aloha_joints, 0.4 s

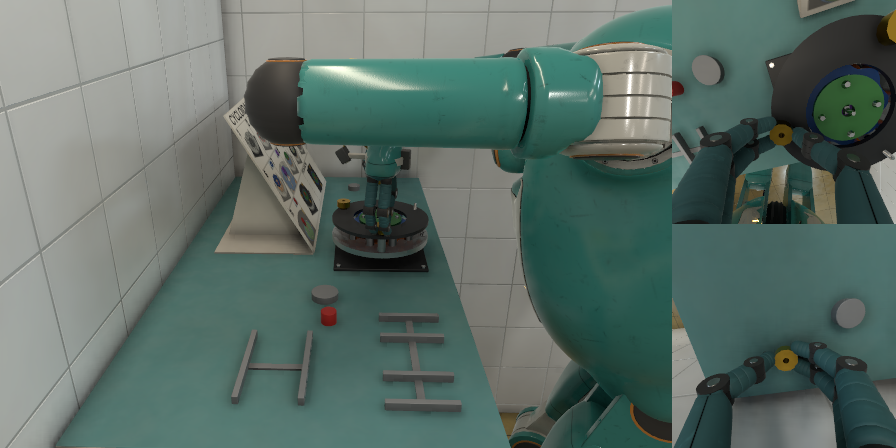R joints 68 68 -57 77 84 -80 1, 544 -391 19, 4 2 -100, 93 37 4, 16, tips 0 -17 144, 12 16 146, -12 17 146. L joints 95 44 -76 118 -92 86 11, 360 44 92, -1 0 -100, 12 -99 0, 15, tips 0 16 144, 12 -17 146, -12 -16 146. Torso joints 462. Base. Camera 41 829 452, 43 -81 -39, -89 -46 0
[1.656, 0.767, -1.321, 2.062, -1.610, 1.505, 0.196, 0.12, 0.000, 0.016, 0.144, 0.012, -0.017, 0.146, -0.012, -0.016, 0.146, 1.183, 1.183, -1.001, 1.341, 1.458, -1.389, 0.017, 0.13, 0.000, -0.017, 0.144, 0.012, 0.016, 0.146, -0.012, 0.017, 0.146, 0.462, 0.000, 0.000, 0.000]

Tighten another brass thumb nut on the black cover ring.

[1.676, 0.775, -1.342, 2.068, -1.604, 1.486, -0.762, 0.00, 0.000, 0.006, 0.140, 0.012, -0.007, 0.143, -0.012, -0.007, 0.143, 1.184, 1.183, -1.000, 1.341, 1.459, -1.390, 0.017, 0.01, 0.000, -0.005, 0.139, 0.012, 0.007, 0.143, -0.012, 0.005, 0.142, 0.461, 0.000, 0.000, 0.000]
